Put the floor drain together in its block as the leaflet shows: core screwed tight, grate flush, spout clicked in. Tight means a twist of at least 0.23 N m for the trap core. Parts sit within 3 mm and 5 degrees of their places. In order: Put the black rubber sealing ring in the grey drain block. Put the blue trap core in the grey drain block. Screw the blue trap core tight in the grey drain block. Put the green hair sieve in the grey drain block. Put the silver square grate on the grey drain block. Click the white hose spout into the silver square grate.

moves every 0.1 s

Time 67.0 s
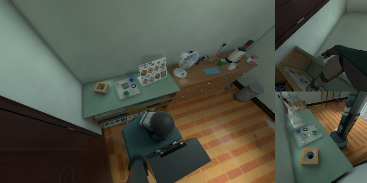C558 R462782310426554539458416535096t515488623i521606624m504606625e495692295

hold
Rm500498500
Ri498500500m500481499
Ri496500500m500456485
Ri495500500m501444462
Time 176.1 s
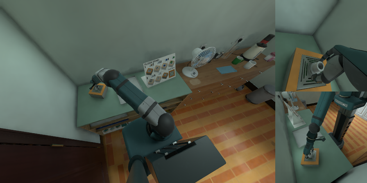C558 R385703391500600500425500566033t515513624i516580626m506543568e462596330

hold
Rm500500505
R500499500m500500503
R500492500
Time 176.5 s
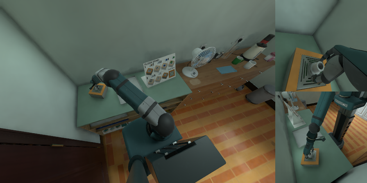C558 R385702391500600500425500566034t515513624i516581626m506543574e463596330

R501485499
R503480498
R506477496
R513474489
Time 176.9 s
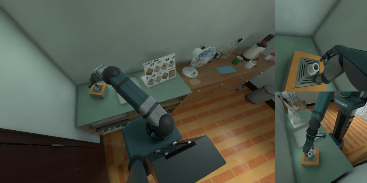C558 R387694390500600500425500566034t515513624i516581626m506543574e464589329

R521472482
R528472475
R532473472
R530478473
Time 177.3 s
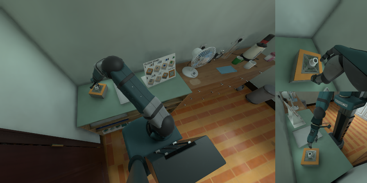C558 R399682380499600500425499566034t515513624i516581626m506543574e470570323

R526483477
R520488483
R513491489
R507495494
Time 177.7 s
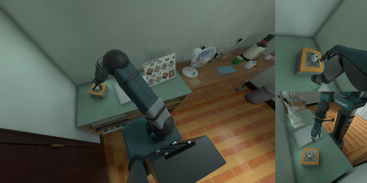C558 R406677373499600500425500566034t515513624i516581626m506543574e476560319

hold
hold
hold
hold
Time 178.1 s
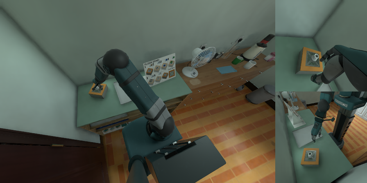C558 R407677373500600500425500566034t515513624i516581626m506543574e476559318

hold
hold
hold
hold
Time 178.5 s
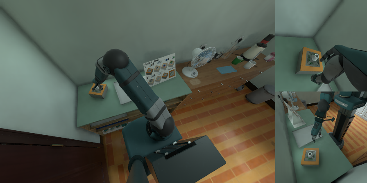C558 R407677373500600500425500566034t515513624i516581626m506543574e476560318

hold
hold
hold
hold
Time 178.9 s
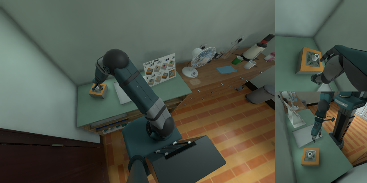C558 R407677373500600500425500566034t515513624i516581626m506543574e476560318

done
